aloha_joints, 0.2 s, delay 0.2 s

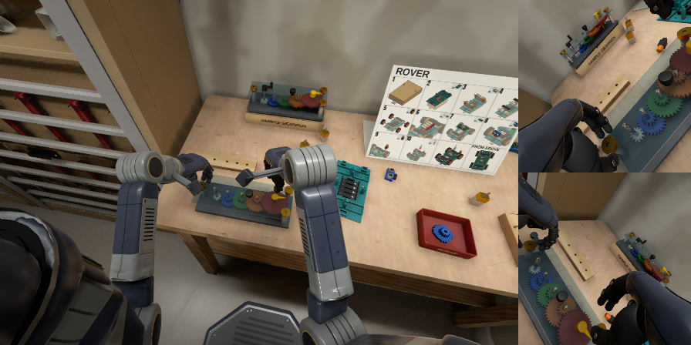R joints -58 26 27 104 -14 -90 0, 440 47 164, 0 0 -100, 91 42 0, 29, tips 15 25 124, 24 69 125, 6 69 125, -10 40 66, -21 39 60. L joints 80 8 -64 110 24 -80 -26, 437 258 85, 0 0 -100, -97 26 0, 30, tips 15 -24 124, 24 -69 126, 6 -69 126, -10 -40 66, -21 -39 59. Torso joints 655. Base. Head 12 55. Camera 103 16 685, 56 12 -82, 21 -98 0
[1.398, 0.135, -1.124, 1.921, 0.426, -1.397, -0.451, 0.31, 0.015, -0.024, 0.124, 0.024, -0.069, 0.126, 0.006, -0.069, 0.126, -0.010, -0.040, 0.066, -0.021, -0.039, 0.059, -1.014, 0.449, 0.466, 1.820, -0.249, -1.565, 0.004, 0.31, 0.015, 0.025, 0.124, 0.024, 0.069, 0.125, 0.006, 0.069, 0.125, -0.010, 0.040, 0.066, -0.021, 0.039, 0.060, 0.655, 0.000, 0.000, 0.000, 0.209, 0.961]

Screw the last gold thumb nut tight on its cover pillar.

[1.242, 0.015, -1.208, 1.985, -0.238, -1.395, 0.388, 0.31, 0.016, -0.024, 0.124, 0.024, -0.069, 0.126, 0.006, -0.069, 0.126, -0.010, -0.040, 0.066, -0.021, -0.039, 0.059, -1.014, 0.449, 0.465, 1.818, -0.249, -1.564, 0.005, 0.30, 0.015, 0.024, 0.124, 0.023, 0.069, 0.125, 0.006, 0.069, 0.125, -0.010, 0.040, 0.066, -0.022, 0.039, 0.060, 0.655, 0.000, 0.000, 0.000, 0.208, 0.959]
